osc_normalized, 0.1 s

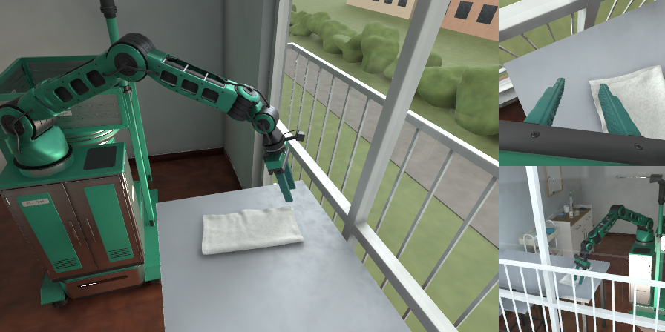R 621 741 781, 20 33 -92, 85 -53 0, 58. Camera 1314 354 1423, -78 26 -57, 29 96 5

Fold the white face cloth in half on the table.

[-0.029, -0.065, 0.116, 0.000, 0.000, 0.000, -0.53]
